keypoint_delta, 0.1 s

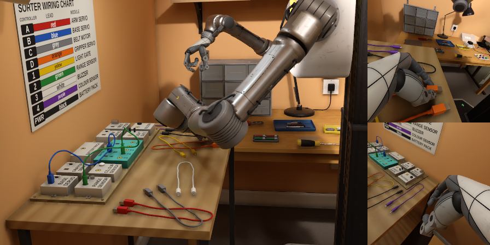R 44 344 1916, 6 94 -34, -98 0 -17, 10, tips 17 32 122, 18 70 123, 6 47 80, -11 44 71. L 88 530 1557, 71 71 0, 0 0 -100, 0, tips 17 -40 134, 20 -62 135, 7 -47 77, -11 -44 69. Base. Camera 545, -1 28 96, 100 4 0

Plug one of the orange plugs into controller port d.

R500500500504500501496500499t500501499i500499499m500501500r500500500 L500496500499499496499499505t503473488i502527486m500500498r500500497 B500500500
